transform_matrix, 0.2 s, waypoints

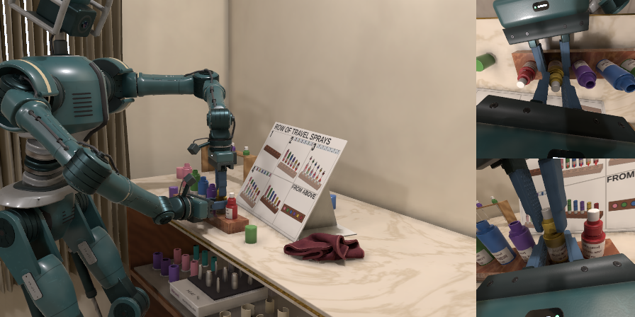R 476 95 63, 55 83 -8, 83 -55 1, 31. L 473 93 99, 2 0 -100, -56 83 -1, 22. Base. Camera 956 -1338 497, -28 94 -20, 96 29 0
right matrix: 0.038 0.834 0.550 0.476 0.072 -0.552 0.831 0.095 0.997 0.008 -0.081 0.063; gripper: 0.031
left matrix: -0.830 -0.558 0.018 0.473 -0.558 0.830 0.004 0.093 -0.018 -0.007 -1.000 0.099; gripper: 0.022
base: 0.000 0.000 0.000

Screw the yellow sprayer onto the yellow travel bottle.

right matrix: 0.041 0.833 0.551 0.476 0.070 -0.553 0.830 0.095 0.997 0.004 -0.081 0.062; gripper: 0.000
left matrix: -0.998 -0.058 0.027 0.473 -0.058 0.998 -0.006 0.094 -0.026 -0.007 -1.000 0.098; gripper: 0.000
